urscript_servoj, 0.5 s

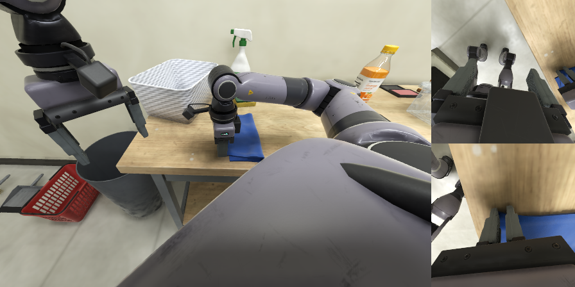R joints 73 68 -65 127 -91 102 6, 345 -294 16, 0 -2 -100, 78 -62 1, 15. L joints 113 -4 -86 72 -69 99 -102, 399 -60 162, 0 0 -100, 0 -100 0, 94. Torso joints 301. Camera 119 -56 351, 53 -50 -68, -68 -73 0
servoj([1.2657, 1.1797, -1.1369, 2.2162, -1.5862, 1.7739, 0.1130]) # right
rq_move(215) # right
servoj([1.9743, -0.0619, -1.5055, 1.2550, -1.1963, 1.7268, -1.7811]) # left
rq_move(0) # left
set_torso([0.301])

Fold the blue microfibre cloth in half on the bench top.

servoj([1.2606, 1.1890, -1.1341, 2.1892, -1.5879, 1.7619, 0.0775]) # right
rq_move(248) # right
servoj([1.9739, -0.0632, -1.5057, 1.2529, -1.1964, 1.7272, -1.7821]) # left
